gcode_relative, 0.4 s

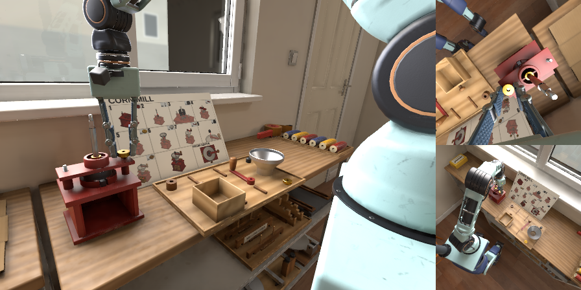R 551 8 172, -1 -1 -100, 60 80 -1, 28. Base. Camera 101 312 358, 49 -81 -32, -84 -53 5

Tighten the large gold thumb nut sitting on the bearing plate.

G91 G1 X-0.5 Y0.7 Z-0.1 A0.0 B0.0 C-16.8 S0.0
